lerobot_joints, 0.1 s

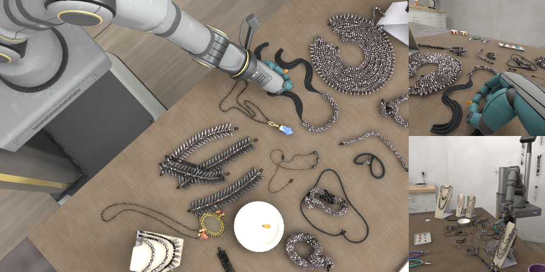R joints 49 40 6 115 28 -28 30, 428 -366 12, 58 -7 -81, -9 -100 2, 0, tips 15 31 91, 16 44 92, 6 37 56. Torso joints 479. Camera 113 -455 974, 10 11 -99, 73 -68 0
{"j1.pos": 49.3, "j2.pos": 39.7, "j3.pos": 6.1, "j4.pos": 115.0, "j5.pos": 28.0, "j6.pos": -27.9, "j7.pos": 29.6, "grip.pos": 0, "thumb_x.pos": 15.4, "thumb_y.pos": 30.8, "thumb_z.pos": 90.6, "index_x.pos": 16.2, "index_y.pos": 44.4, "index_z.pos": 92.1, "middle_x.pos": 5.7, "middle_y.pos": 36.8, "middle_z.pos": 55.7, "t1.pos": 479.1}

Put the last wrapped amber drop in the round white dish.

{"j1.pos": 49.1, "j2.pos": 36.3, "j3.pos": 5.3, "j4.pos": 116.0, "j5.pos": 29.0, "j6.pos": -25.5, "j7.pos": 28.5, "grip.pos": 0, "thumb_x.pos": 15.0, "thumb_y.pos": 34.3, "thumb_z.pos": 88.8, "index_x.pos": 16.7, "index_y.pos": 41.5, "index_z.pos": 90.7, "middle_x.pos": 5.6, "middle_y.pos": 36.7, "middle_z.pos": 56.1, "t1.pos": 479.1}
